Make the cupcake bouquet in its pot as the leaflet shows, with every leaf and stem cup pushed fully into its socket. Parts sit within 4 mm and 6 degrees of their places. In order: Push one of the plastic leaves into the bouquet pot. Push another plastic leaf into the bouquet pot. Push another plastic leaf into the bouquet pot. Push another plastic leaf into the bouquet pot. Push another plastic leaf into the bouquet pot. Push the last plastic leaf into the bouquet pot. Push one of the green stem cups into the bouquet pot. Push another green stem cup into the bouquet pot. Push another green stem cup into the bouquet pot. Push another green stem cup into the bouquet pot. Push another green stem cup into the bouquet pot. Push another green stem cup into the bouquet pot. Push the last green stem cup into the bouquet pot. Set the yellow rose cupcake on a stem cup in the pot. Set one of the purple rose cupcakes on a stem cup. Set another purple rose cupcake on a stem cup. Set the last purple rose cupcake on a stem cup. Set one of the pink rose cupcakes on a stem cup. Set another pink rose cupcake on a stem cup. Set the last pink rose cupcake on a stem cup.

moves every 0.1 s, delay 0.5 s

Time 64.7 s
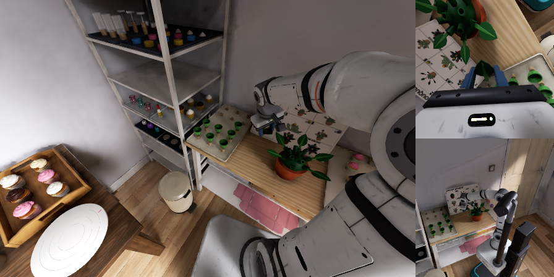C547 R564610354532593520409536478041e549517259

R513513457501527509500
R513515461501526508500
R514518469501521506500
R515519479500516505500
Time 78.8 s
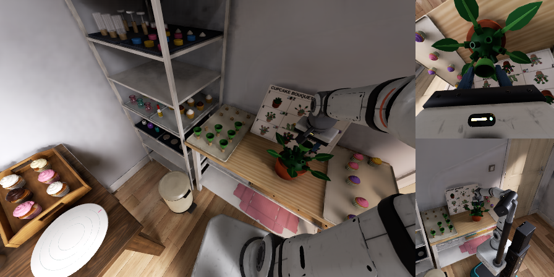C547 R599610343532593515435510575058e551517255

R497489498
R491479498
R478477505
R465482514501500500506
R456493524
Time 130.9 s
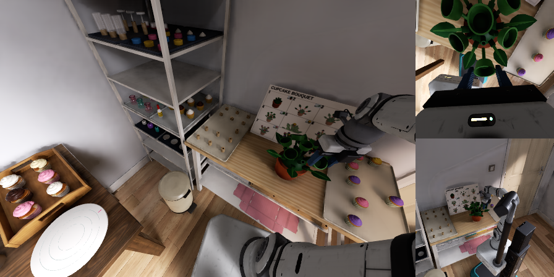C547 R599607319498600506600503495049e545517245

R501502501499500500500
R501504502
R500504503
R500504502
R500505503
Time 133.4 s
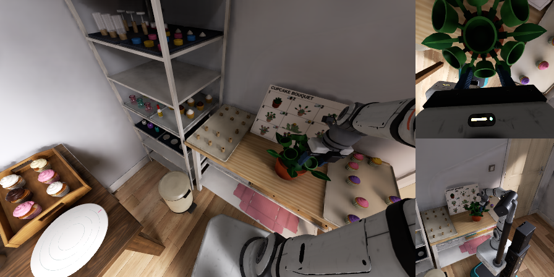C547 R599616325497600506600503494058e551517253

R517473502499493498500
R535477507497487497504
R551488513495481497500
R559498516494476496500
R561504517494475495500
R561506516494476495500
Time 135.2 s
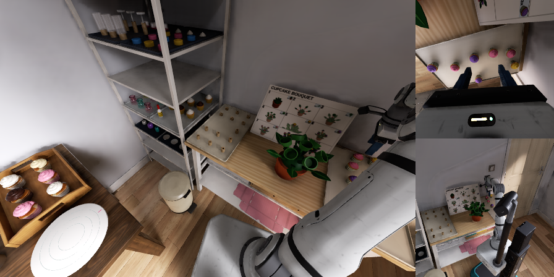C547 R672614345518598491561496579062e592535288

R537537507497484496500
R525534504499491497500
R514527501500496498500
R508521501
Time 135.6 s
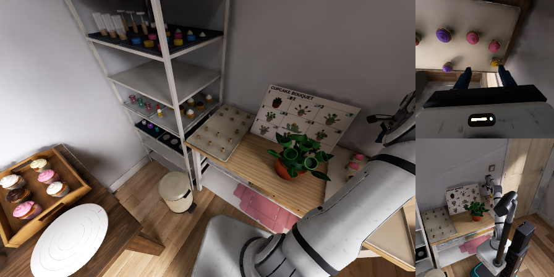C547 R699625353529596493526500597062e612556299

R504511500
hold
hold
hold
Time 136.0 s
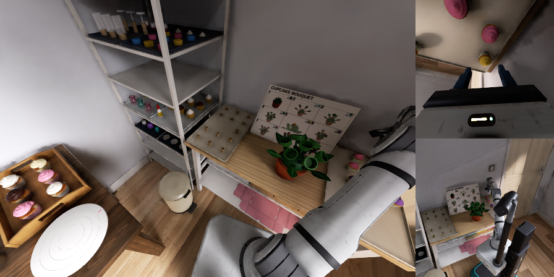C547 R713640355534594495506504600062e620570302

hold
R503509500
R507518500499500500500
R508521499
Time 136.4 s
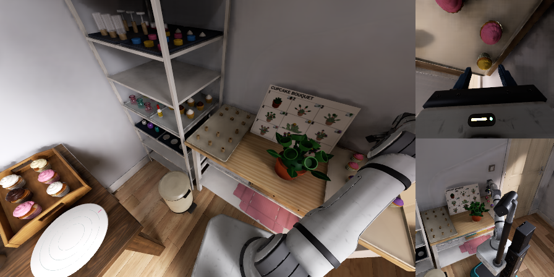C547 R715645355534594495505503600062e621571302

R506517499500499500460
R504510499500499500460
R502505500500500500460
R500502500500500500460
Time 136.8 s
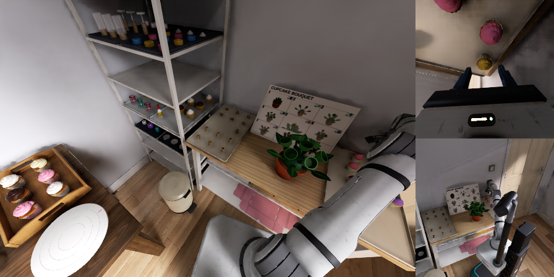C547 R716648356534594495505504600062e623574303

R500500500500500499460
R500500500500500500460
R500500500500500500490
R500500500500500500490
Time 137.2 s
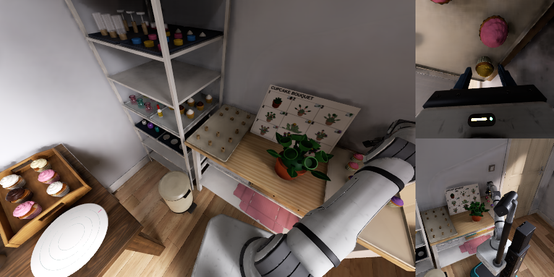C547 R718653355534594494505504600052e624578303

R500500500500500500490
hold
hold
hold
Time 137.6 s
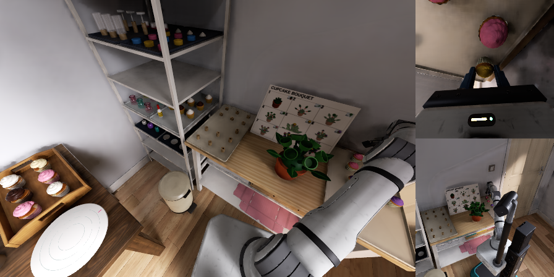C547 R718654355535594495505504600042e624578303

R499489500
R498478500
R494466499
R488461498
R476457497
R464456497
R455459496500499500500
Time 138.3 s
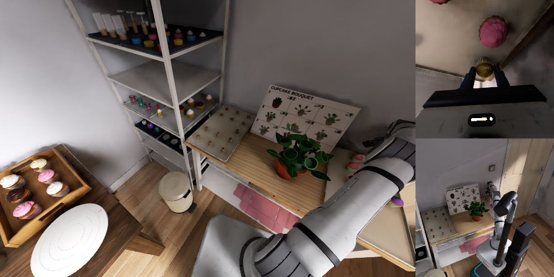C547 R718651355535594494505504600042e624576303

R450464496500498500500
R447469495500497501500
R445472495500496501500
R444475495500496501500
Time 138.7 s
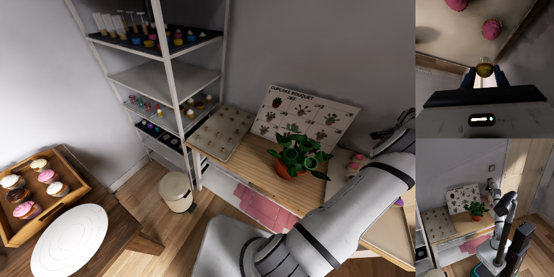C547 R710634354535594495505504600042e615560299

R443476496500496501500
R442478495500497501500
R442479495500497501500
R442480495499496501500
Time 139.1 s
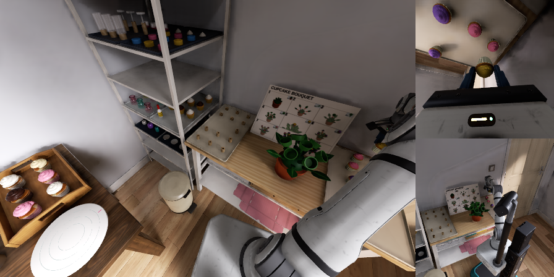C547 R688619352535593497501503600042e597540292

R442480495499496501500
R441481496500497501500
R440481496500497501500
R440483496500496501500
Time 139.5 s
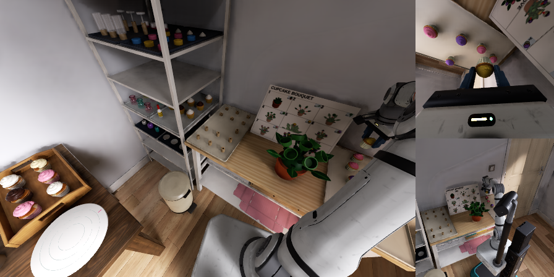C547 R667610350535594499496503600042e584530285

R441485495500496501500
R441487495500496501500
R442490496500496501500
R451498497500496501500
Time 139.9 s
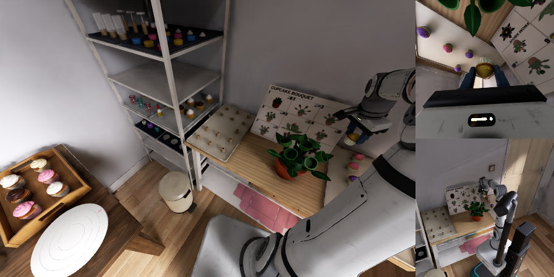C547 R638600347535594500490503599042e564520271

R464507497
R480514500500499501500
R493516501
R499510501
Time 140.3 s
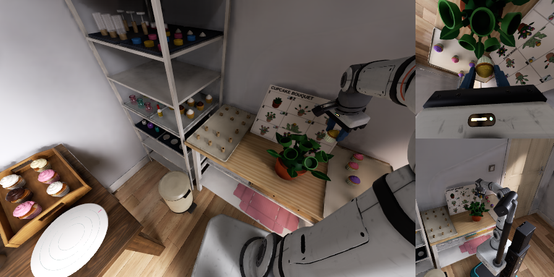C547 R613594344535594503484503599042e552517258

hold
hold
R500500500
hold
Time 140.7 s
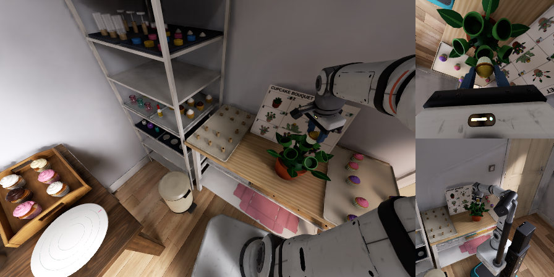C547 R600598343534594504481503598042e550517255

R500502500499499499500
R499504500
R499508501499500499500
R500511500
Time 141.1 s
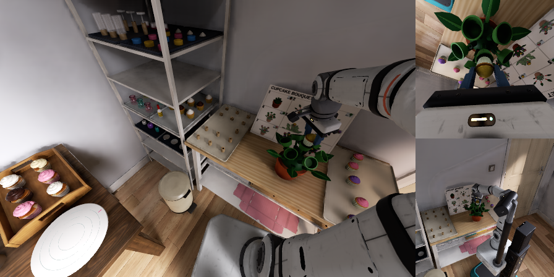C547 R599599343534594504481503598042e550517255

R500511500
R500508500
R500506500
R501504500500500500514
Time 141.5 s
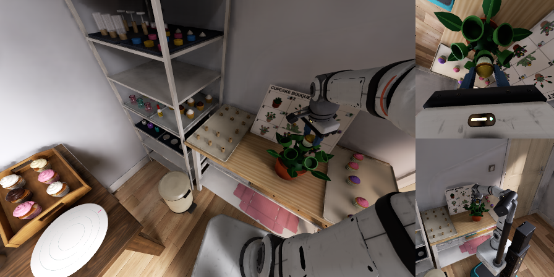C547 R599601343535594503481504598042e551517256

R500502500500500500512
R500501500
hold
hold
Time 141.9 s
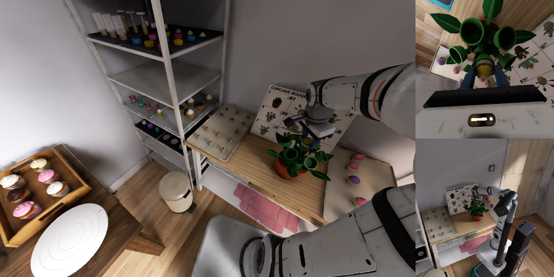C547 R599605343535593503481504598042e551517257

hold
hold
hold
R496488499
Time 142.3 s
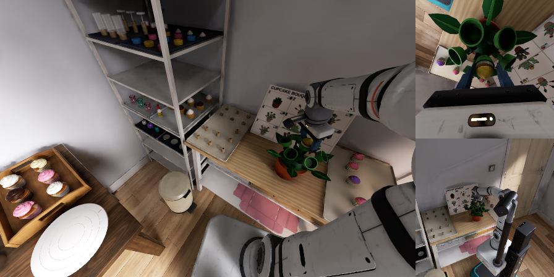C547 R599606343535593503481504598054e551517258

R495477498
R509473493
R529478488500500500508
R546494486
R555511484500500500500
R558523485500499500500
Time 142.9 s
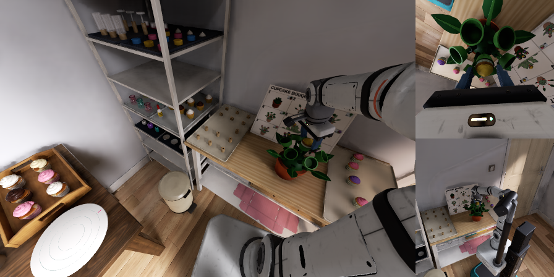C547 R598601343535593503481504598054e551517255

R558529486
R555532487
R553535488
R551539489
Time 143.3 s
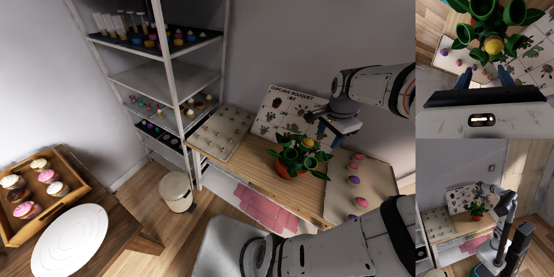C547 R616598337535594503480504598062e552517256

R549542489500499500500
R546545490
R542546491
R533543494
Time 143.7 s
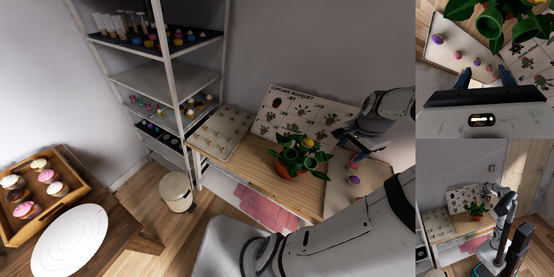C547 R640611332534594503480504598062e563519265

R524537497501500499500
R515529499
R509522500
R504512501
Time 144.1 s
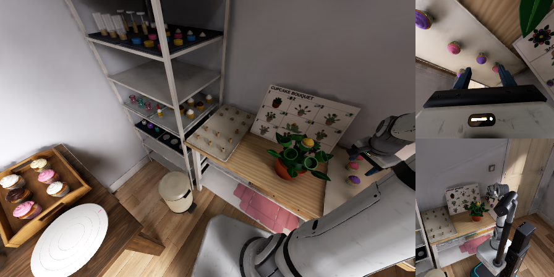C547 R658628328534594504479504598062e576523273

hold
hold
hold
R504509500
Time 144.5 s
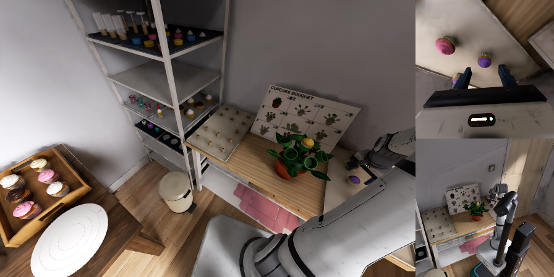C547 R667643327534594504479503598062e590531280

R507518501499500500500
R508521502
R506517502500500499460
R504511500500500499460
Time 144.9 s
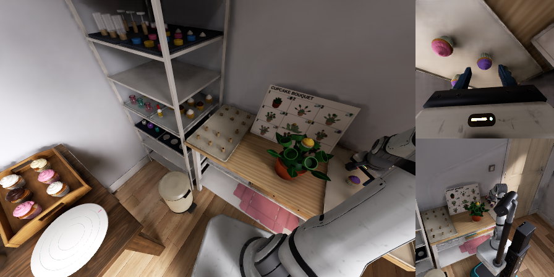C547 R668644328534594504479503598062e591531280

R502506500500500500460
R501502500500500500460
R500500500500500500460
R500500500500500500490
